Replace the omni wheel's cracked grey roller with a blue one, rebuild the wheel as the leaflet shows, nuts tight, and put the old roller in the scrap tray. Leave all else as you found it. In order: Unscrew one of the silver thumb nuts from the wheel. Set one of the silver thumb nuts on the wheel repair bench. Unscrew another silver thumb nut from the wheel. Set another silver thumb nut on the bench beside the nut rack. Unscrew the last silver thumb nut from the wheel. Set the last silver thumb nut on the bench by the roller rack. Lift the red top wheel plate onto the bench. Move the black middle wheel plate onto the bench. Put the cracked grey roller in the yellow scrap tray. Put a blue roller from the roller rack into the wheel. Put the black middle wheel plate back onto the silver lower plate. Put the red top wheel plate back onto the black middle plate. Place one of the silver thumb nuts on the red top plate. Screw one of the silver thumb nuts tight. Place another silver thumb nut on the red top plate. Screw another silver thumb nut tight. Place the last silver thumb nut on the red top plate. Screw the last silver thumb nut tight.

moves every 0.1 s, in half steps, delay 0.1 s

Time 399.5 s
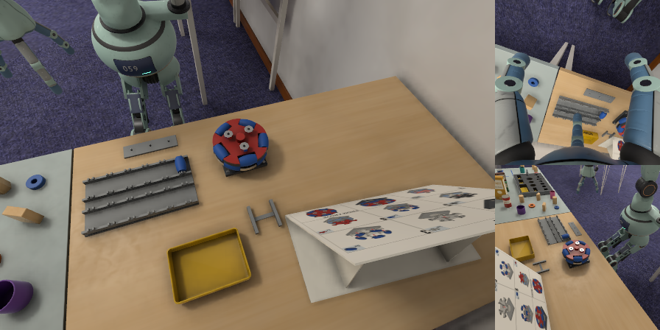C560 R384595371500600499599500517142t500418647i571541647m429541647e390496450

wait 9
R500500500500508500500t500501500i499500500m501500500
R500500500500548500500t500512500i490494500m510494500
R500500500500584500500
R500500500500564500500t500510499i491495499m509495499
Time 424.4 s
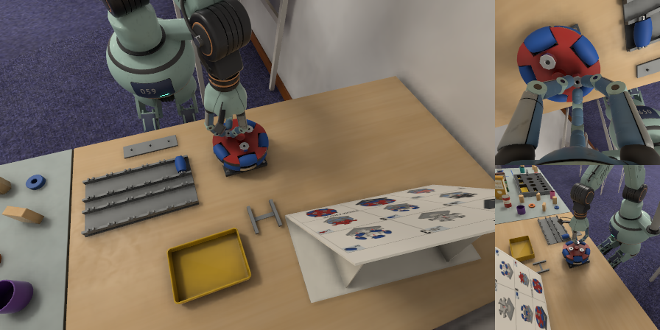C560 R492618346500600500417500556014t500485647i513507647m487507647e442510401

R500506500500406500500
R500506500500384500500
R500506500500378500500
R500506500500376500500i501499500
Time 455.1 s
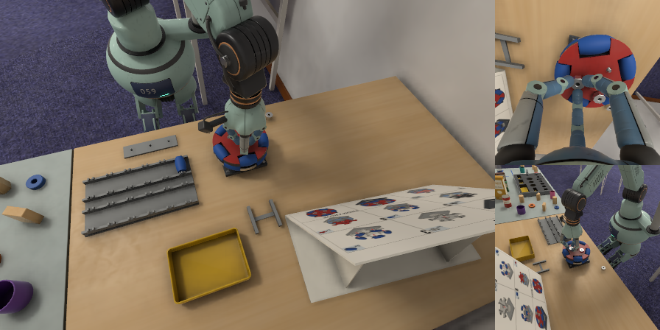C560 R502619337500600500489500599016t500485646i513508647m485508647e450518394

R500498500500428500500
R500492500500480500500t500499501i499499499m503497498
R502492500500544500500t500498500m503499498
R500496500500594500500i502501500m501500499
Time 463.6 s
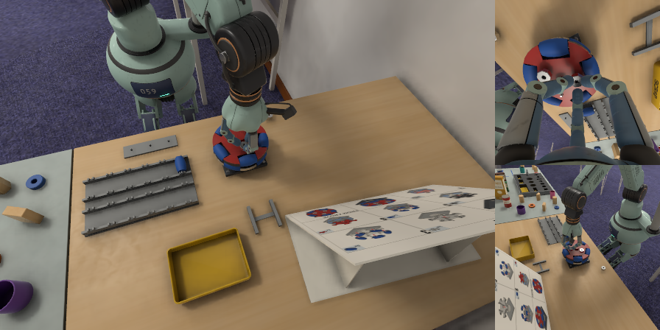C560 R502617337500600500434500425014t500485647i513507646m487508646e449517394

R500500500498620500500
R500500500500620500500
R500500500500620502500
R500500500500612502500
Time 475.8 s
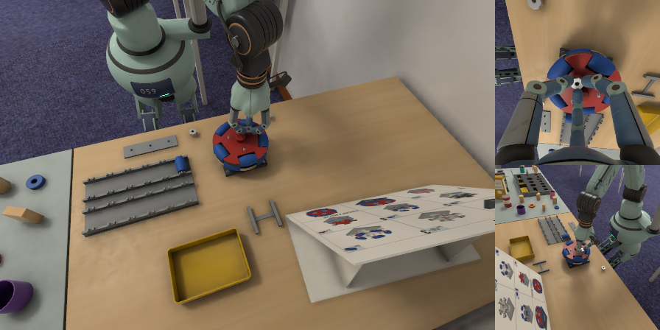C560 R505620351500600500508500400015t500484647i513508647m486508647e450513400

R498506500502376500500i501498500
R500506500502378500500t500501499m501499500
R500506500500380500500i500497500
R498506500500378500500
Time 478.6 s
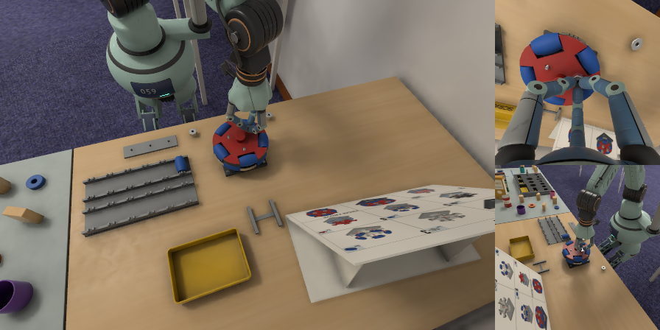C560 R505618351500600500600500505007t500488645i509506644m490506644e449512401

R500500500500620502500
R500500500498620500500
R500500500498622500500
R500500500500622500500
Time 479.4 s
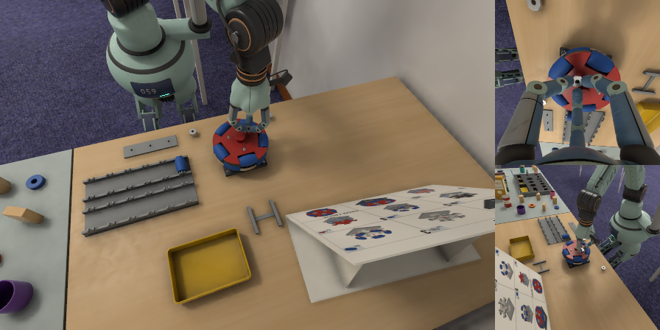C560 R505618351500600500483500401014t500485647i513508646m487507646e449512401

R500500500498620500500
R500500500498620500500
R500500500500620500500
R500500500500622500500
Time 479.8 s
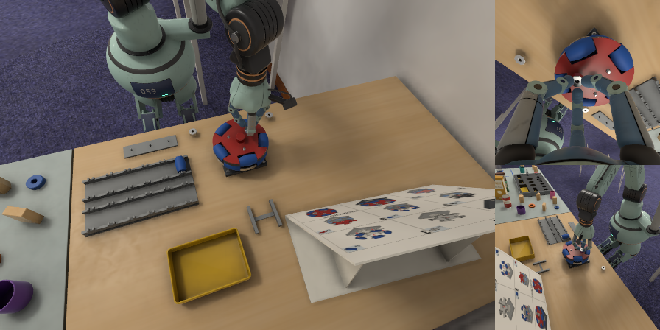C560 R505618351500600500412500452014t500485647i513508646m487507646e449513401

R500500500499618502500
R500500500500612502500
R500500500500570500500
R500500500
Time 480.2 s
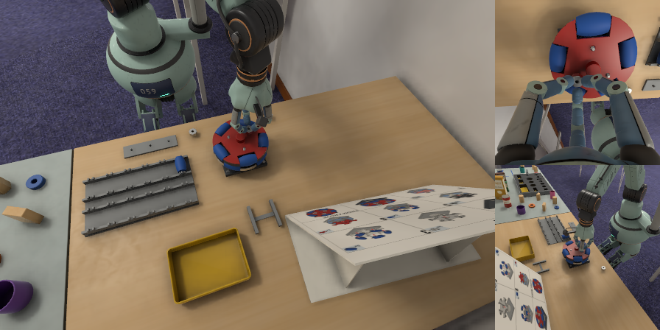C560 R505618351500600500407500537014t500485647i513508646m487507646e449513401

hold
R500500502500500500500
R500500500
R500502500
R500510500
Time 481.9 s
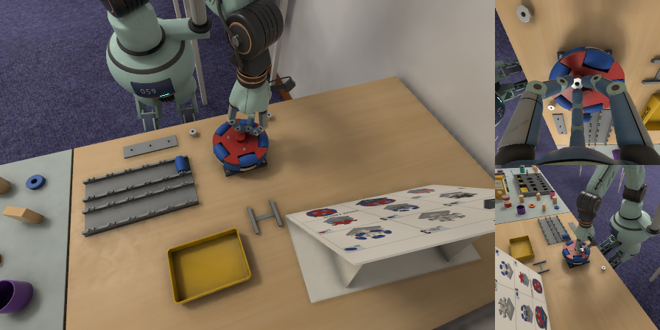C560 R505619351500600499498499400015t500484647i512508647m487508647e449513400

R500506500502378500500
R500506500502378500500i502497500
R500506500500378500500t500501499
R498506500500376500500
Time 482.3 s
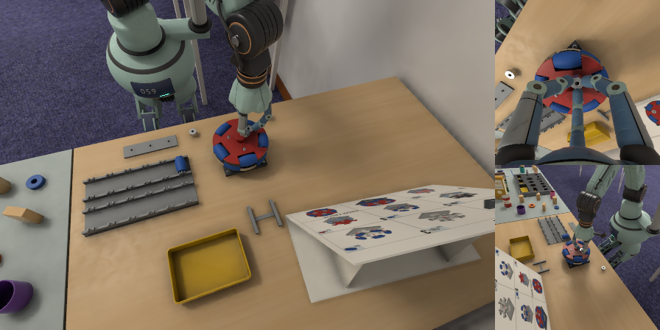C560 R505619351500600500577500436015t500484647i513508646m487508647e449513400

R499506502500378500500
R500506500502378500500i501498501m500499500
R500506500502378500500t500502500
R498506500500376500500
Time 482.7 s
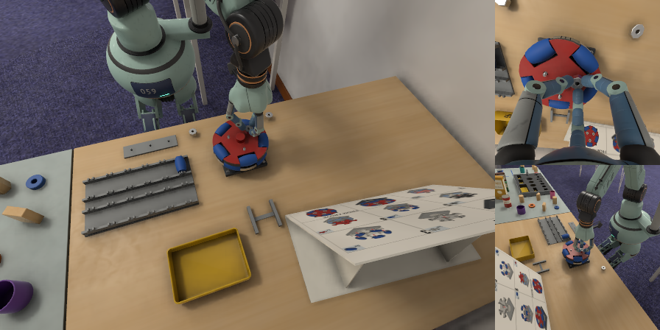C560 R505619351500600500600500509015t500484646i514508646m487508647e449513400

R498506500500378500500
R500506500500378500500
R500506500500378500500
R500506500500378500500i500497500m501498499
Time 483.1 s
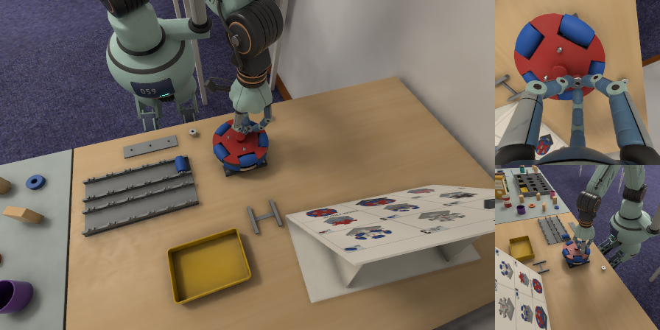C560 R505619351500600500554500584015t500485647i513508647m486508647e449513400

R500506500502380500500
R500506500502378500500
R500506498500386500500
R500498500500430498500
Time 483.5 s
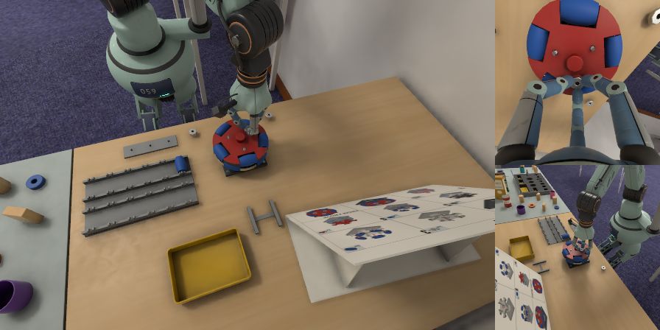C560 R505619351500600500468500595015t500485647i513508647m486508647e449513400

R500492500500480500500t500499500i502498499m500499499
R500492500500544500500
R500496500500594500500t500498500i501501499m499501500
R500498500500616500500i501502500
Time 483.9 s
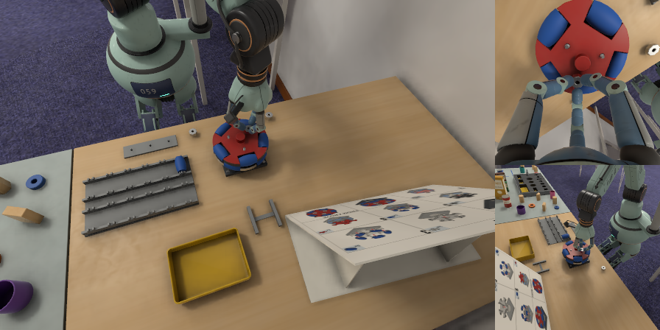C560 R505618351500600500462500592015t500484647i515506646m487507646e449512401

R500500500500620500500t500499500i500502501m499501501
R500500500500622502500
R500500500500622502500t500501500i499501500
R502500500499622502500t500505498i494497497m506497497
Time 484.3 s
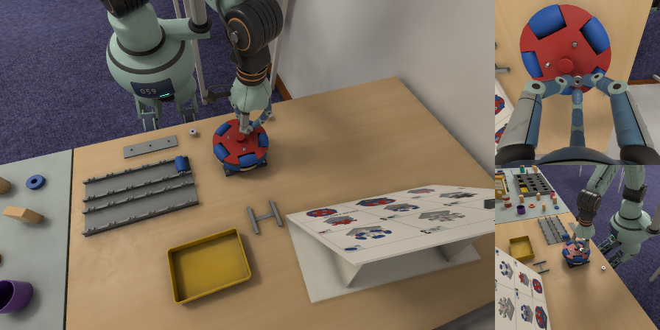C560 R505618351500600500538500593018t500483647i515508647m486508647e449512401

R500500500498620500500t500501500i498500500m501500500
R500500500500620500500t500505497i492496496m508496496
R500500500500620500500t500509495i488493493m512493493
R500502500500620502500t500499501i502501501m498501501
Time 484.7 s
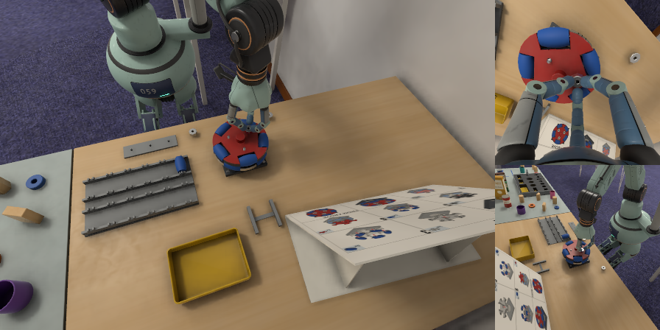C560 R505618351500600500599500516007t500488645i509506644m491506644e449512401

R500500500500620500500
R500500500500618500500
R500500500500620500500
R500500500500620502500
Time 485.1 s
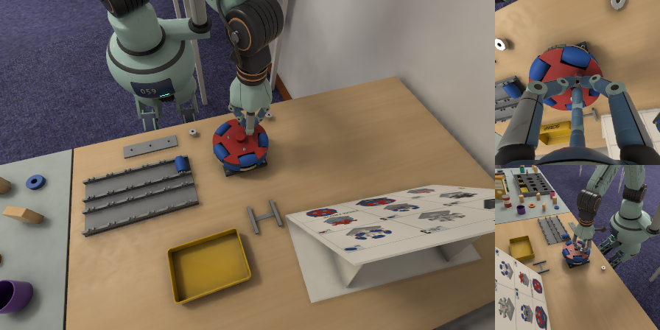C560 R505618351500600500581500442012t500486646i512507646m488507646e449512401

R500500500500620502500
R500500500498620500500
R500500500498622500500
R500500500500620500500
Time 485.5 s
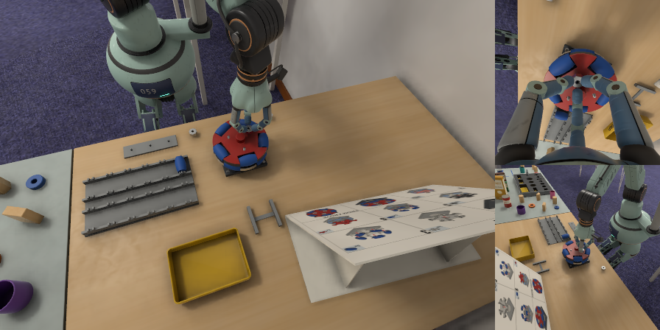C560 R505618351500600500505500400014t500485646i513507646m487507646e449513401

R500500500500620500500
R500500500500622502500
R500500500499620502500
R500500500498620500500
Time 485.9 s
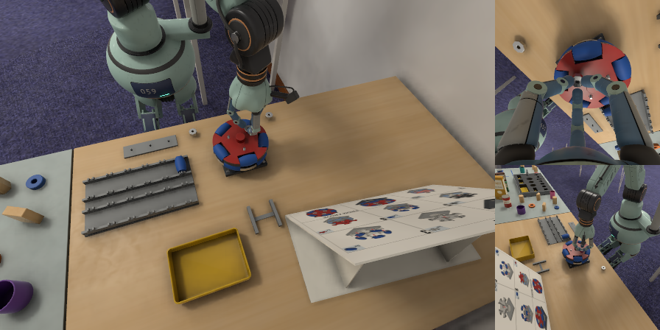C560 R505618351500600500425500434014t500485646i513507646m487507646e449513401

R500500500498620500500
R500500500500622500500
R500500500500614500500
R500500500500568500500
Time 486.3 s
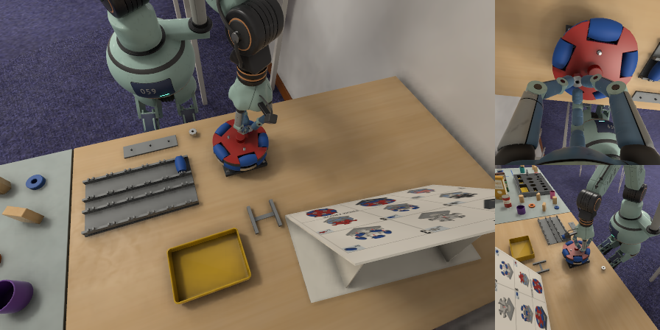C560 R505618351500600500402500518014t500485646i513507646m487507646e449513401

R500500500500524502500
hold
hold
R500508500
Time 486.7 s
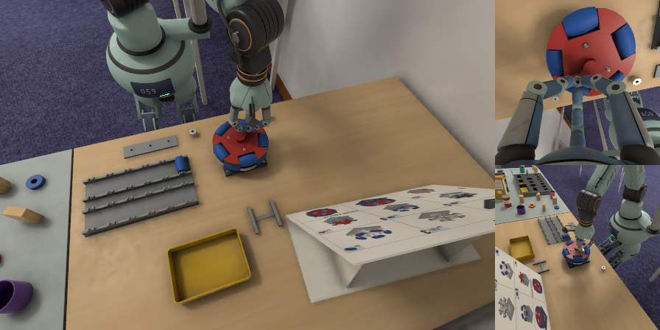C560 R505618351500600500412500548014t500485646i513507646m487507646e449513401

R500516500500490498500
R500512500500450498500
R500508500500406500500
R500508500500384500500
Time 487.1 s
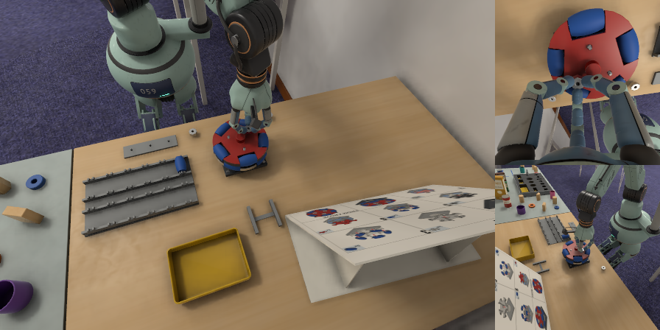C560 R505619351501600500406501533014t500485646i513508646m486507646e449513400

R500506500500378500500m501501501
R500506500502378500500
R500506500502378500500t500499501i501498501
R500506500500378500500
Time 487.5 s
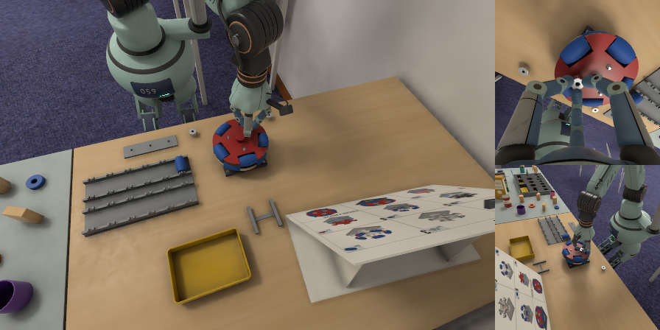C560 R505619351500600500414500449015t500485646i513509646m486507646e449513400

R500506500500378500500
R500508500502378500500i500498500m502502501
R500508500502380500500
R500508500502378500500t500501499m502502500
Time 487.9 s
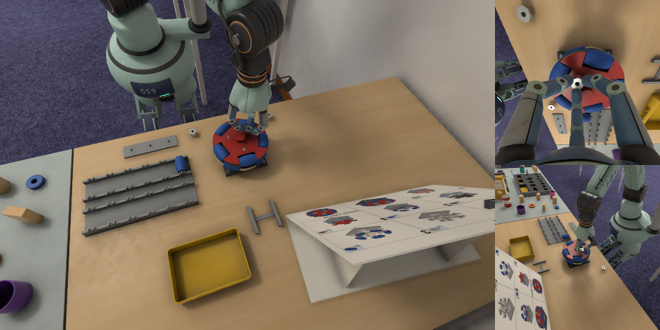C560 R505619351500600500486500401015t500484647i513508647m486507647e449513400

R500508500502378500500i500498499m502502500
R500508500502376500500
R500506500500376500500i499498499
R500506500500378500500
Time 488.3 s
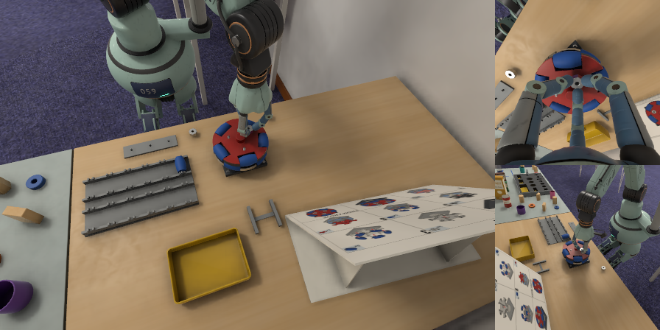C560 R505619351500600500569500428016t500484647i514508647m487508647e449513400

R500506500502378500500t500502500
R498506500502376500500
R498506500500380500500m501499499
R500506500500378500500t500502499
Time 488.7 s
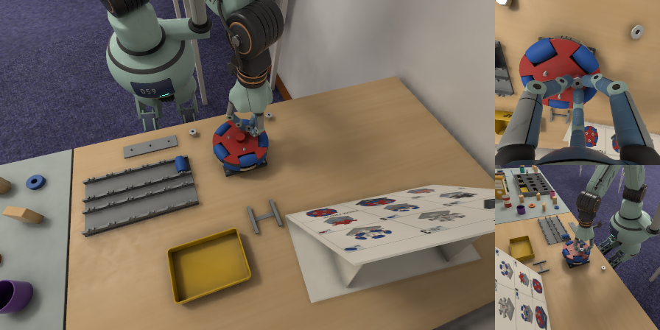C560 R505619351500600500600500510016t500484647i514508647m487509647e449513400

R500506500502376500500t500502499
R500506500502378500500i498497500m502498499
R500506500500378500500
R500506500500378500500m502497499
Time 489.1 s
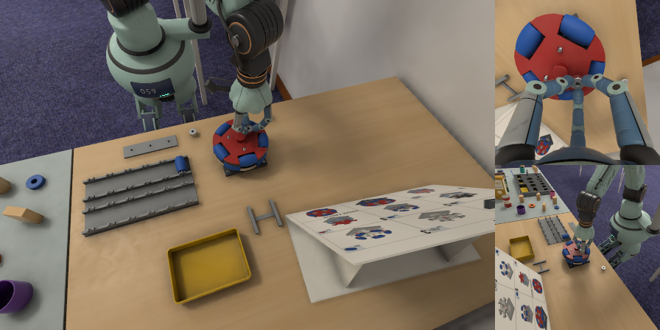C560 R505619351500600500554500584016t500485647i514508647m487509647e449513400

R500506500502380500500
R500506500502380500500i498497499m502497499
R500504500500386498500m503497499
R500498500500426498500
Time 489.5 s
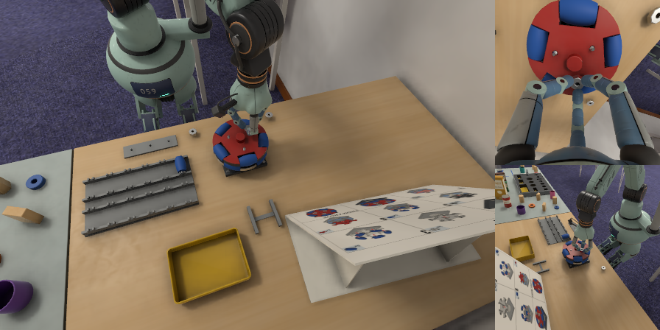C560 R505619351500600500469500595016t500485647i513508647m486509647e450513400

R500492500500480500500t500500499i500498499m501498499
R501492498500544500500
R500496500500594500500t500498500i501500499m499500499
R500500500500616500500t500498501i502502500m498502500
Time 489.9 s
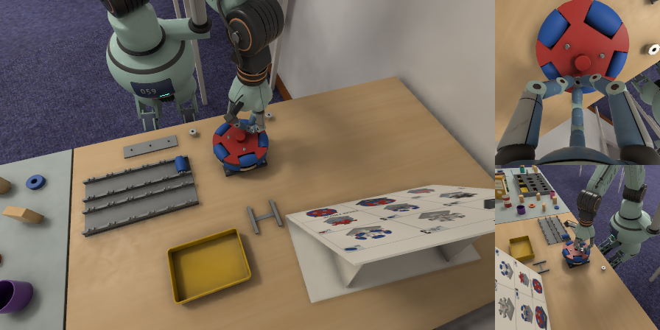C560 R505618351500600500453500588013t500485646i513506646m488506646e449513401

R500500500500620502500
R500500500500620502500i501502501
R500500500498620500500i500501500
R500500500498620500500t500505498i494497498m505497498
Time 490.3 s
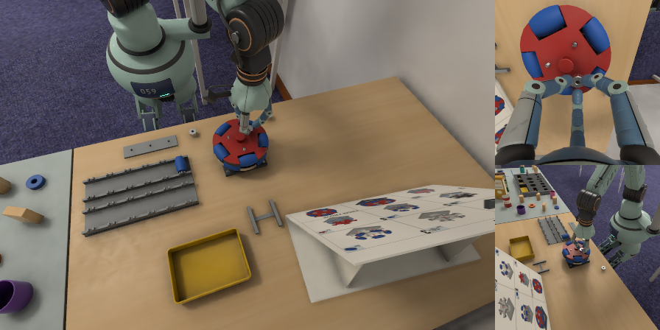C560 R505618351500600500538500592017t500483647i515508646m486508646e449513401

R500500500500620500500t500502500i498499500m501499500
R500500500500622502500t500505498i493496497m506496497
R500500500500622502500t500499501i501501501m498501501
R500500500500620500500i502501501m499501501
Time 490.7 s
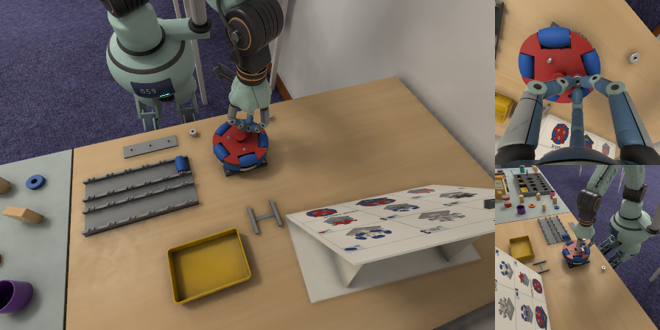C560 R505618351500600500599500517008t500487645i510506645m489506645e449513401

R500500500500620500500
R500500500500622500500i502501501m499501501
R500500500500622500500
R500500500500620500500
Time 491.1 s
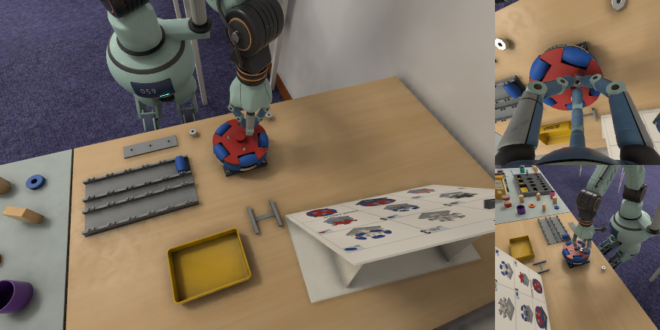C560 R505618351500600500581500442013t500485647i513507646m487507646e449513401

R500500500500618502500
R500500500499620502500
R500500500498620500500
R500500500500622500500
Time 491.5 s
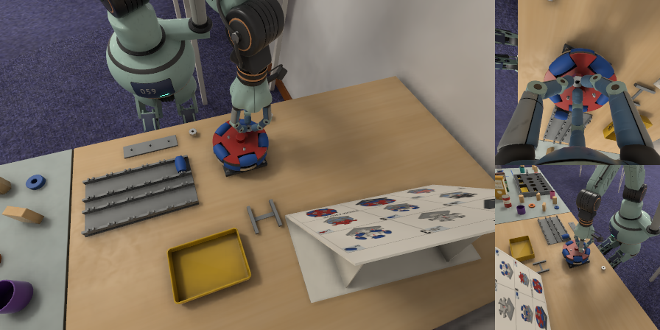C560 R505618351500600500494500400014t500485647i513507647m487508646e449512401

R500500500500620500500
R500500500500622502500
R500500500499620502500
R500500500498620500500
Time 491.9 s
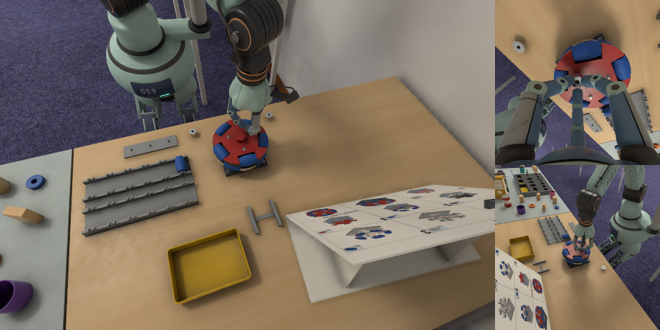C560 R505618351500600500418500443014t500485647i513507647m487508646e449513401

R500500500498618500500
R500500500500620500500
R500500500500612500500
R500500500500572500500
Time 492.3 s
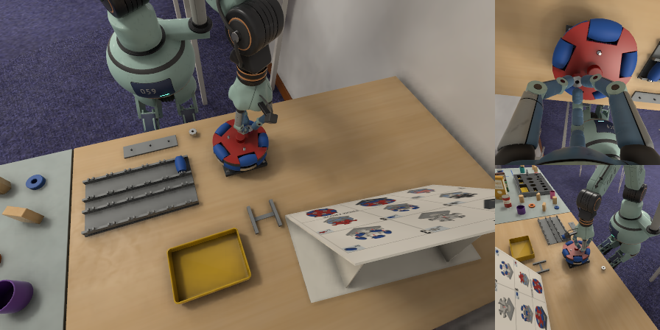C560 R505618351500600500401500517014t500485647i513507647m487508646e449513401

hold
hold
hold
R500508500
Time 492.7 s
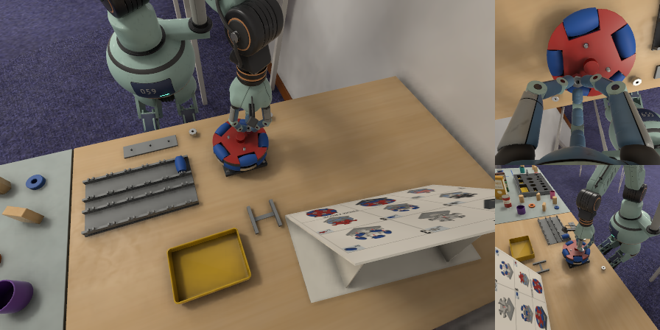C560 R505618351500600500412500547014t500485647i513507647m487508646e449512401

R500516500500492500500
R500512500500450500500
R498508500500406500500
R500508500500384500500m500501501
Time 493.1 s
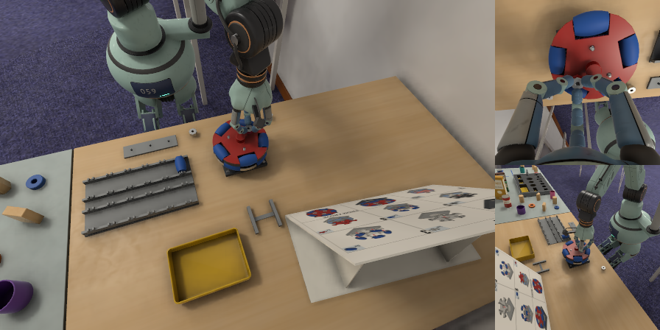C560 R505619351500600500403500524014t500485647i513508647m487507646e449513400

R500508500500378500500
R500508500500378500500
R500508500502378500500m500502502
R500508500502378500500m500503502
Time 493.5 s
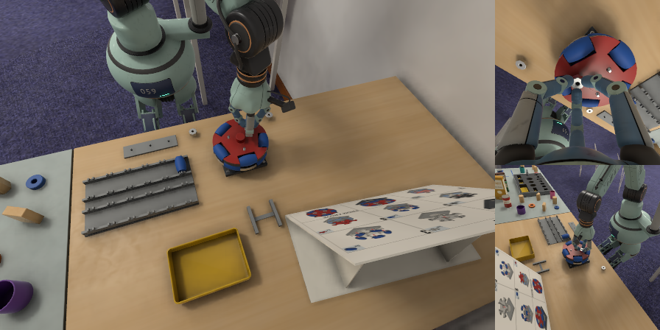C560 R505619351500600500421500439014t500485647i513508647m487506646e449513401

R500508500500380500500
R500508500500376500500
R500508500502380500500
R500508500502378500500m500504501
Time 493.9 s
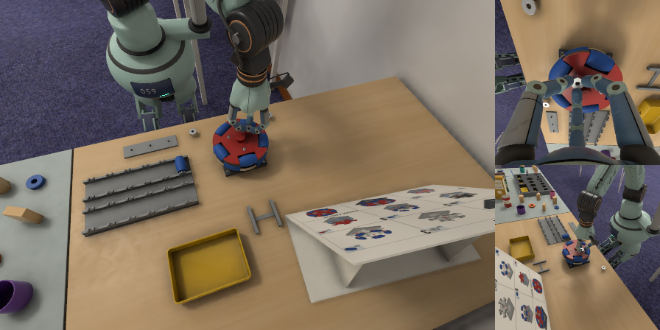C560 R505619351500600499498499400014t500485647i513508647m487506646e449513401

R500508500502378500500
R500508500502380500500i500499500
R500508500502378500500t500501500
R500508500502376500500i500498500m499503502
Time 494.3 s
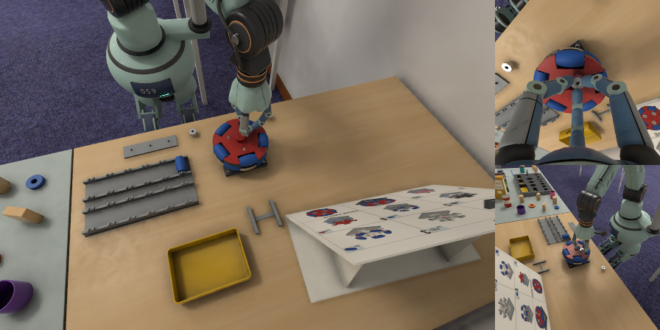C560 R505619351500600500577500436015t500485647i513508647m487508647e449513400

R500506500500378500500m500502501
R500506500500378500500t500502499
R500506500502376500500m501499499
R500506500502380500500m501498499
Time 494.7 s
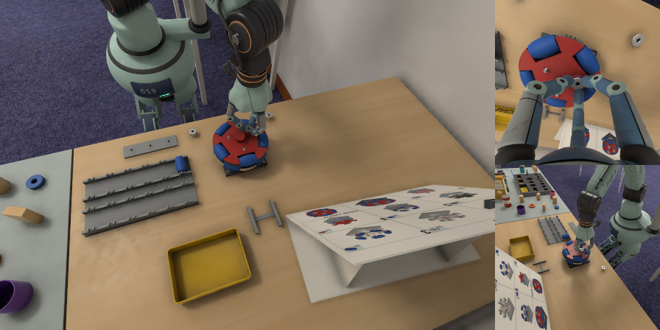C560 R505619351500600500598500520016t500485647i513508646m486511648e449513400

R500506500500378500500m501497499
R500506500500378500500
R500506500500378500500i501497501m502497499
R500506500501378498500m502497499
